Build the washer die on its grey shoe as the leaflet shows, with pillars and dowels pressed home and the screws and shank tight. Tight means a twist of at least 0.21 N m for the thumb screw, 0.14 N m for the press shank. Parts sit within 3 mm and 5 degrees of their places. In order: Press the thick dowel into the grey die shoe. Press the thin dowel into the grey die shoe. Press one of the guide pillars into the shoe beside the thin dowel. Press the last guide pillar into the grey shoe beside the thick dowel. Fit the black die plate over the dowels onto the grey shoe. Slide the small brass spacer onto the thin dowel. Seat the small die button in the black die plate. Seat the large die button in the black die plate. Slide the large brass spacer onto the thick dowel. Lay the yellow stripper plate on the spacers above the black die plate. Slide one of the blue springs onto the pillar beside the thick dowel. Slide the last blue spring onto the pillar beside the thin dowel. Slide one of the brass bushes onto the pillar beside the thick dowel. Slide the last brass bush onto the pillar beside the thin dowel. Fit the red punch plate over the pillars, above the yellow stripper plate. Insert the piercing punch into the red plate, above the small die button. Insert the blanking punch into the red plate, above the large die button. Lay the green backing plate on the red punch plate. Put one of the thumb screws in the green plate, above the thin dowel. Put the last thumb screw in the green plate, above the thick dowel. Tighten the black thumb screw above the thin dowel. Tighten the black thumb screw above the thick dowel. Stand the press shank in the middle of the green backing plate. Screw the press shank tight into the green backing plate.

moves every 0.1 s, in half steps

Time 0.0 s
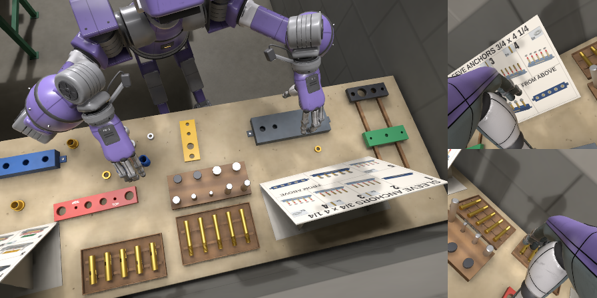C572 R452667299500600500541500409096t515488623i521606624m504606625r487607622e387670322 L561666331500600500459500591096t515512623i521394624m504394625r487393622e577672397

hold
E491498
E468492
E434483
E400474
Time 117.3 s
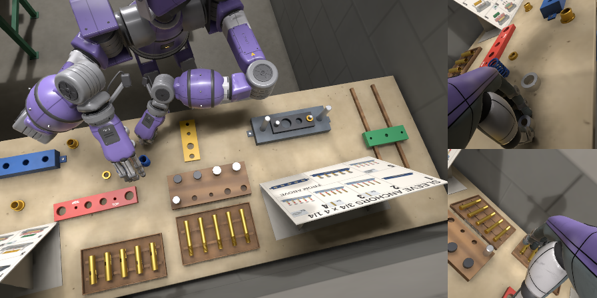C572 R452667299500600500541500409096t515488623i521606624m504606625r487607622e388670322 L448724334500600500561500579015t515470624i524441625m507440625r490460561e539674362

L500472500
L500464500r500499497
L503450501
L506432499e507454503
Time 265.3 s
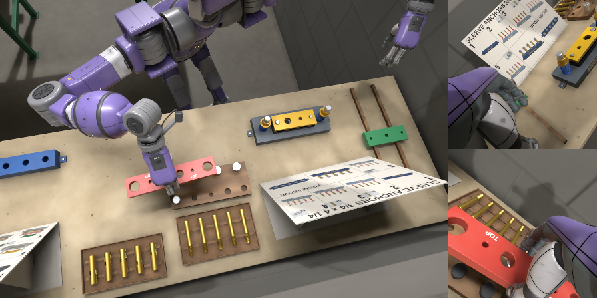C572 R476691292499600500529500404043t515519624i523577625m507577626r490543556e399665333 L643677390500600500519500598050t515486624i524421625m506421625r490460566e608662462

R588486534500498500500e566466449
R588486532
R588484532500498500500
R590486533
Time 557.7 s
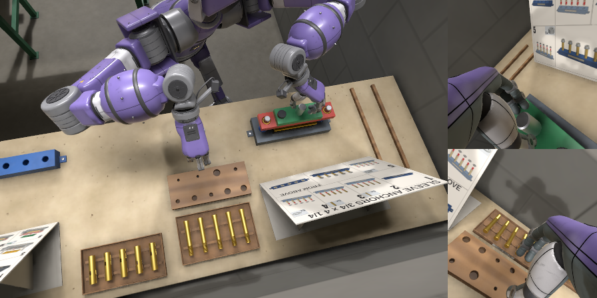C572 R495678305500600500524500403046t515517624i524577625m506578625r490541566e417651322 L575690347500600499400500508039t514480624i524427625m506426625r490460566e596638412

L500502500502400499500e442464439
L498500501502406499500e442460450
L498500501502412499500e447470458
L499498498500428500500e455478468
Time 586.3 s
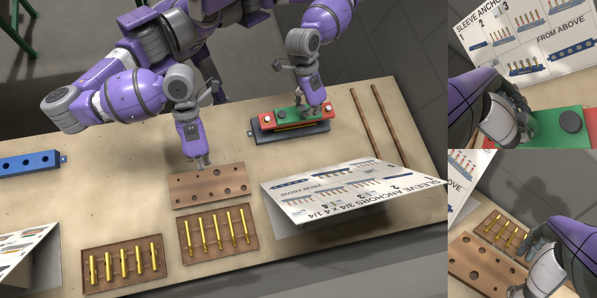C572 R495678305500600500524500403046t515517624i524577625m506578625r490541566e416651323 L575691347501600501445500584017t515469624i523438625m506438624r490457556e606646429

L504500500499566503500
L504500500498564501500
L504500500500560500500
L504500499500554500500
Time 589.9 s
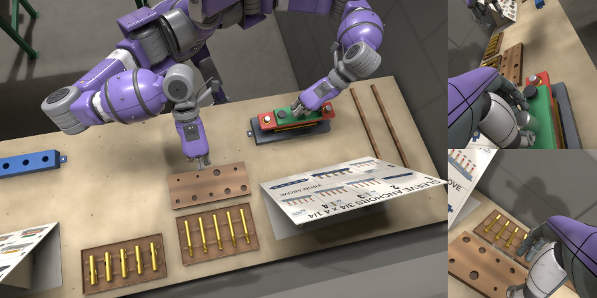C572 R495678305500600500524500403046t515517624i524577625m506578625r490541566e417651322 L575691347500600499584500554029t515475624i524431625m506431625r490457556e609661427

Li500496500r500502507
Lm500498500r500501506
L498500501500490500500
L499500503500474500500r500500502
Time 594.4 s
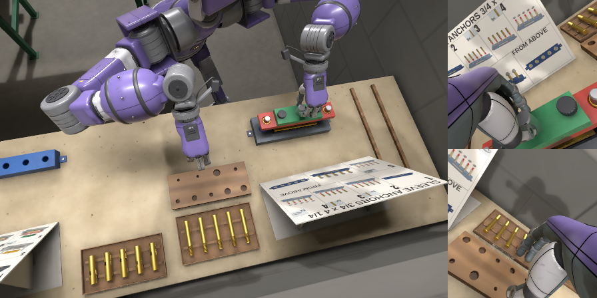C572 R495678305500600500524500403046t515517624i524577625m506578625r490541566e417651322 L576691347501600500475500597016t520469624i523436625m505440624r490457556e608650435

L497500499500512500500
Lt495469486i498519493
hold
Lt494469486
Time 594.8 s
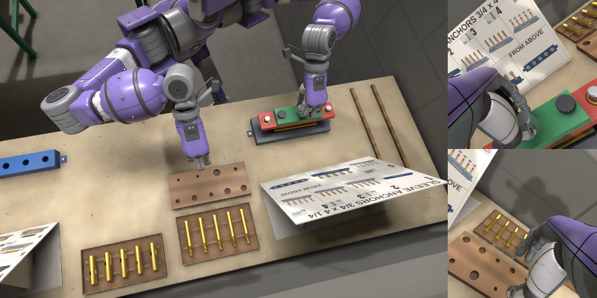C572 R495678305500600500524500403046t515517624i524577625m506578625r490541566e417651322 L576691347501600500478500598016t520469624i523436625m505440624r490457556e608650436

hold
L497500499501504502500t493469486
L497500499501506502500
L497500499500508500500t492469486i498518493
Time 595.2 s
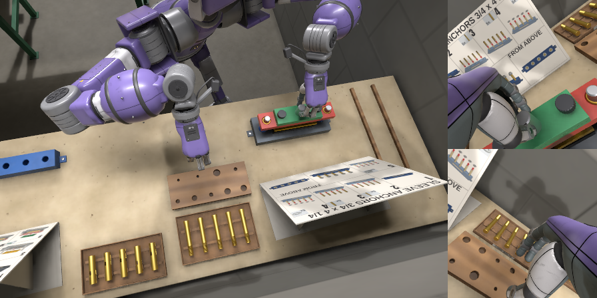C572 R495678305500600500524500403046t515517624i524577625m506578625r490541566e417651322 L576691347500600500480500598016t519469624i523436625m505440624r490457556e608651436

L497500499500510500500
L497500499501512502500
L497500499501510502500t491469486
hold
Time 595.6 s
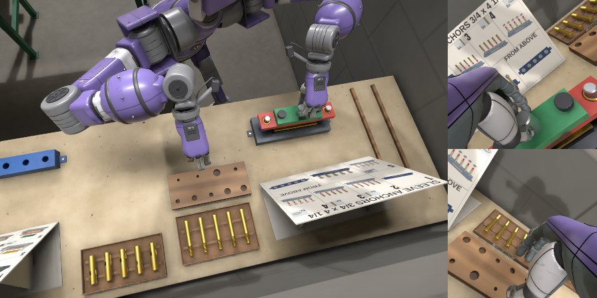C572 R495678305500600500524500403046t515517624i524577625m506578625r490541566e417651322 L576691347500600500486500599015t516469624i524437625m505440624r490457556e609652437

hold
hold
hold
hold
Lt497470487
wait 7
Lt498477491i498514495m500508496
Lt499492498i499505499m500503499
Lt500501500i500499500m500499500
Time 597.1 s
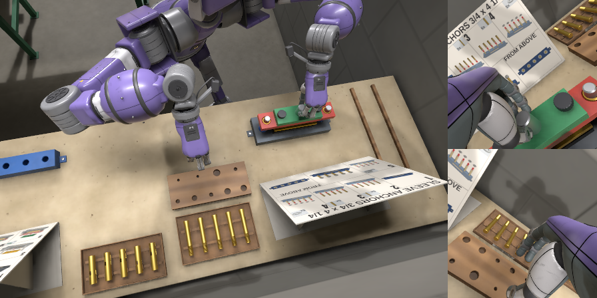C572 R495678305500600500524500403046t515517624i524577625m506578625r490541566e417651322 L575691347500600500487500599017t513470624i524436625m505440624r490457556e609652437

Lt500501500i500499500m500498500
Lt500501500i500498500m500498500
Lt500501500i500498500m500498500
Lt500505500i500494500m500494500r500501502
Lt501511500i500491500m501488500r500501505
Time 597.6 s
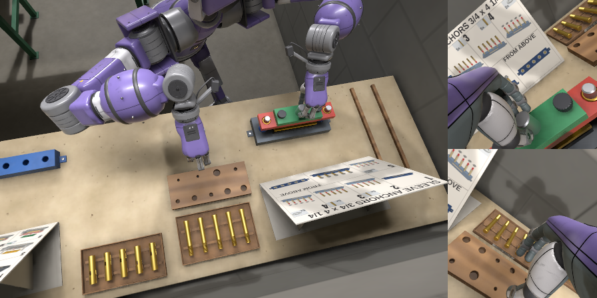C572 R495678305500600500524500403046t515517624i524577625m506578625r490541566e417651322 L575691347500600500487500599024t513473624i524433625m505435624r490458556e609652437

Lt502509500i500493500m501490501r500502506
Lt502504500r500502506
Lr500501505
Lm501500500
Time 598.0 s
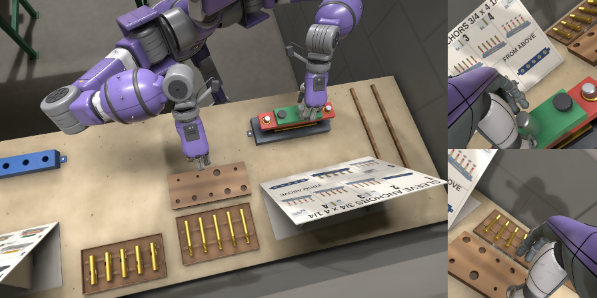C572 R495678305500600500524500403046t515517624i524577625m506578625r490541566e417651322 L575691347500600500487500599040t515481624i524426625m506426625r490460564e609652437

hold
Lr500500501
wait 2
L500486500t500501500i500499500m500499500
L500472500t500503500i500497500m500497500
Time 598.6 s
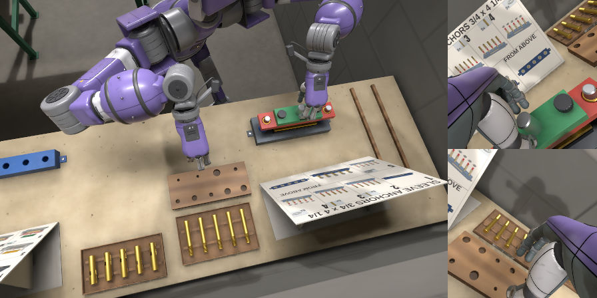C572 R495678305500600500524500403046t515517624i524577625m506578625r490541566e417651322 L575689347500600500487500599041t515481624i524425625m506425625r490460566e609651437

L503458501
L506452504500502500500t500503500m500498500
L515456511498504501500t500503500i500498500m500498500
L528466521496506500500i500498500m500498500
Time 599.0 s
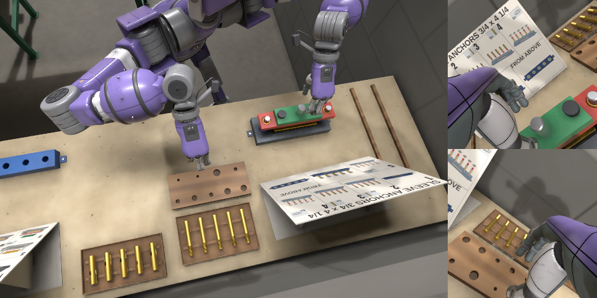C572 R495678305500600500524500403046t515517624i524577625m506578625r490541566e417651322 L577680349500600499489501599048t515485624i524422625m507422625r490460566e608649438

L548482539494512500500t500503500i500497500m500497500e505516562
L567492556491516499500e506532586
L578500562489518500500t500503500i500497500m500497500e501544592
L582502562489520500500e496546589
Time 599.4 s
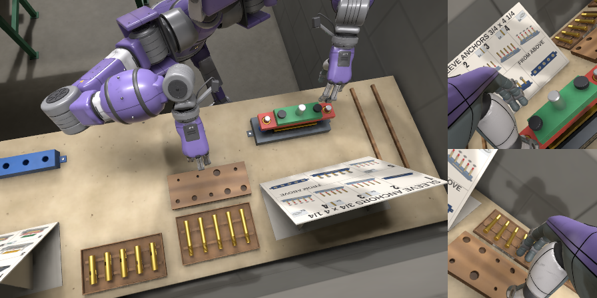C572 R495678305500600500524500403046t515517624i524577625m506578625r490541566e417651322 L591679359500600493500507600054t515488624i524419625m507419625r490460566e609655453

L582502561490520502500t500503500i500497500m500497500e492540578
L580502561490520502500
L578508562491518499500t500503500i500497500m500497500
L575512561491518499500
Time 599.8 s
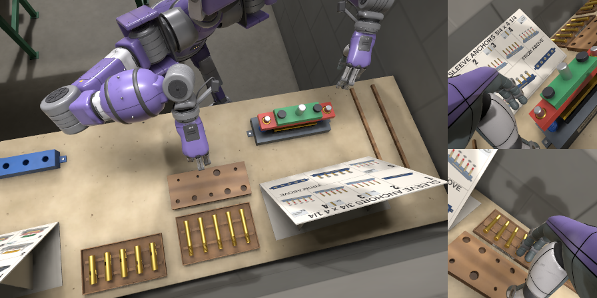C572 R495678305500600500524500403046t515517624i524577625m506578625r490541566e416651323 L605679370498599486512514598059t515490624i524416625m507416625r490460566e607663469

L573514562490518502500t500503500i499497500m500497500
L572516564490518502500
L572520564492518501500t500503500i500498500m500498500
L571520560492516501500i500498500m500498500
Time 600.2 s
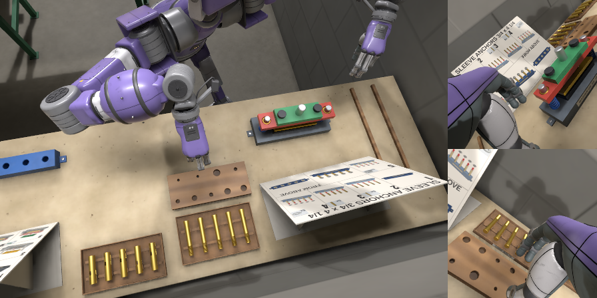C572 R495678305500600500524500403046t515517624i524577625m506578625r490541566e416651323 L622683385494598479526522594066t514494624i524413625m507413625r490460566e603667477

L567522556493516503500t501502500i500498500m500498500
L557518548493514503500t501502500i500498500m500498500
L545514538494510502500
L528508523497506499500t500501500
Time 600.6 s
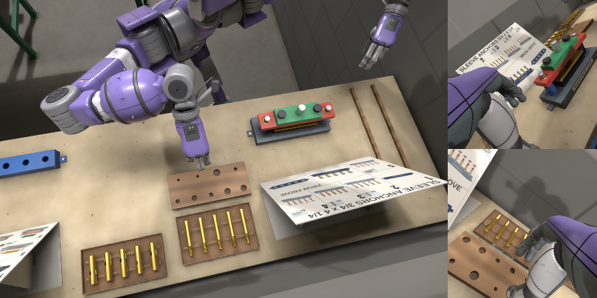C572 R495678305500600500524500403046t515517624i524577625m506578625r490541566e416651323 L632686394490596474533528590070t515496624i524411625m507411625r490460566e602668479

L514504509
L505500502
L500500500500500500500
hold
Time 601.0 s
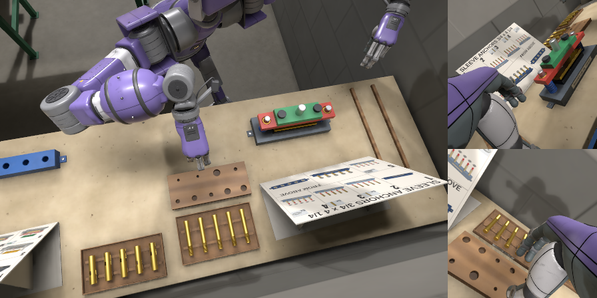C572 R495678305500600500524500403046t515517624i524577625m506578625r490541566e417651322 L634686394491596474534528590070t515496624i524411625m507411625r490460566e603668479

L500500500
hold
hold
hold
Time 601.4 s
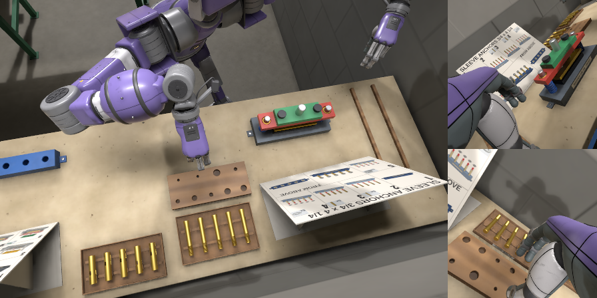C572 R495678305500600500524500403046t515517624i524577625m506578625r490541566e417651322 L634686394491596474534528590070t515496624i524411625m507411625r490460566e603668479

hold
hold
hold
hold
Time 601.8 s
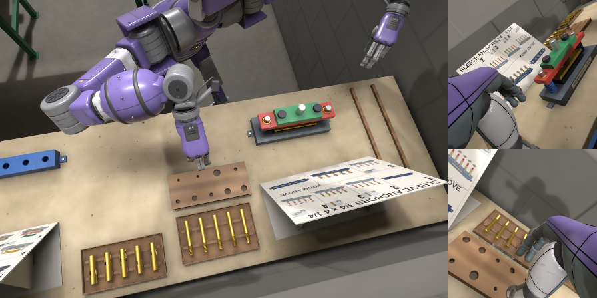C572 R495678305500600500524500403046t515517624i524577625m506578625r490541566e417651322 L634686394491596474534528590070t515496624i524411625m507411625r490460566e603668479

done
